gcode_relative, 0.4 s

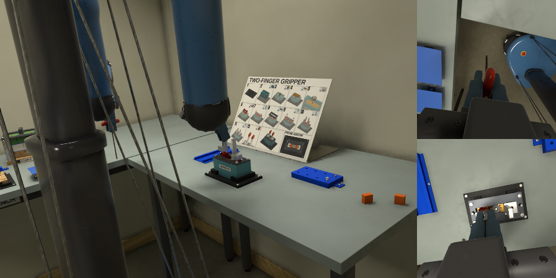R 398 40 937, 34 -6 -94, -19 -98 -1, 6. L 253 469 959, 0 0 -100, -16 -99 0, 16. Base. Camera -410 -699 1238, 68 68 -27, 68 -72 -10

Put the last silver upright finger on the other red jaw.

T1 G91 G1 X5.8 Y-0.5 Z-4.0 A0.0 B0.0 C0.0 S0.0
T2 G91 G1 X0.0 Y0.0 Z0.0 A0.0 B0.0 C0.0 S8.7
